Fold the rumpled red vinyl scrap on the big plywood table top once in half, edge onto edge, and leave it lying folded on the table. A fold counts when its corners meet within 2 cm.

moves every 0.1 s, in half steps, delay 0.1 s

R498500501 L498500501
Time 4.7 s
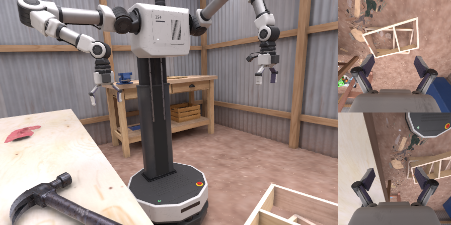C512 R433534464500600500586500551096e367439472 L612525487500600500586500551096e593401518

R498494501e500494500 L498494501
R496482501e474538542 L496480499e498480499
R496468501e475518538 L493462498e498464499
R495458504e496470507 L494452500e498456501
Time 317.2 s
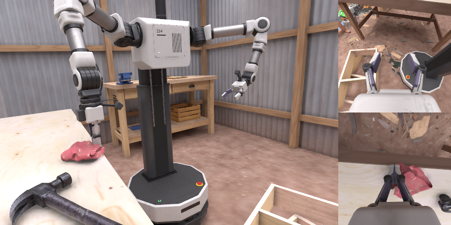C512 R437560412500600500564500423000e419434440 L584545535431543441435500576070e642448579

R496504501500472500500
R496504501500472500500
R496502501500470500500
R498502499502470499500
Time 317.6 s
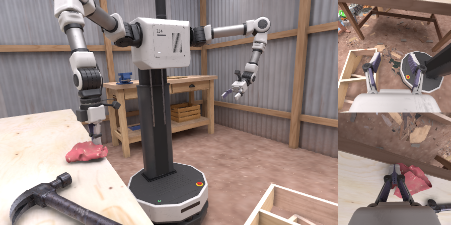C512 R437560412500600500579500439000e419434440 L584545535431543441435500576070e642448579

R498504499502474499500
R496504499499484498500
hold
R498504501500500500500
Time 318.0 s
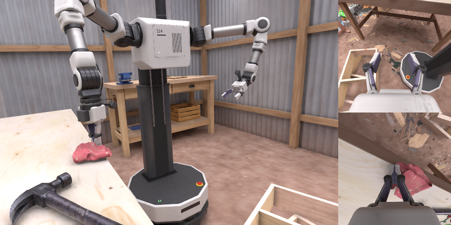C512 R437560412500600500589500455000e419434440 L584545535431543441435500576070e642448579

hold
hold
R496478499
R496454501500506500500
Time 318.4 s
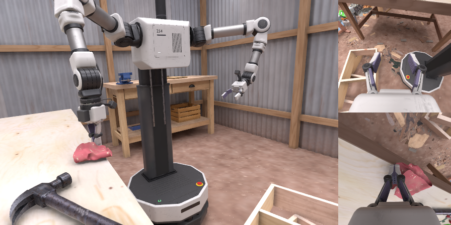C512 R437560412500600500589500455000e419434440 L584545535431543441435500576070e642448579

R496446501500520500500
R498448501502532499500
R500454500502536499500
R502460501500538500500
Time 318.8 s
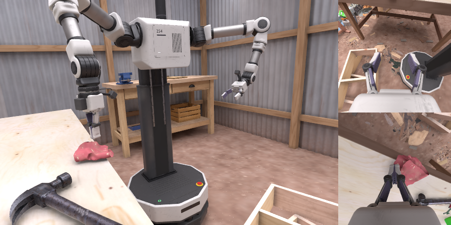C512 R436549412500600500583500444000e412428444 L584545535431543441435500576070e642448580

R503474503500538500500
R507486504500536500500
R509494504500536500500
R511498503500534500500
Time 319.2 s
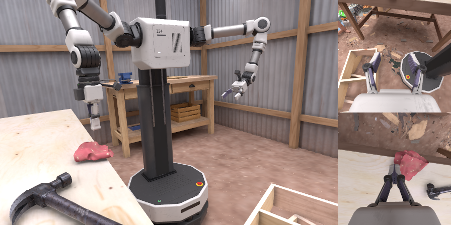C512 R438543413500600500564500423000e410424446 L584545535431543441435500576070e642448579

R505500503502522499500
R501500502
hold
hold
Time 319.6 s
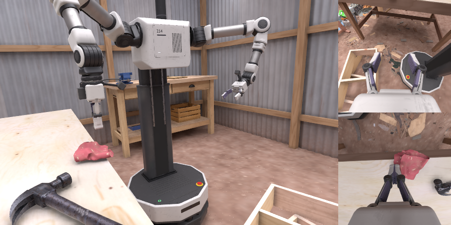C512 R440543413500600501550501414000e412423446 L584545535431543441435500576070e642448579

R505500503495512497500
R512498507491526496510
R513498509486530494507
R513500509481530493506
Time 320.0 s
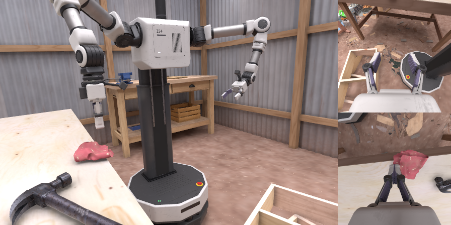C512 R441543414501600497542497409002e411422446 L584545535431543441435500576070e642448579

R513500509479530493500
R515500508478530494505
R515500508478532496500
R515500508478532496503
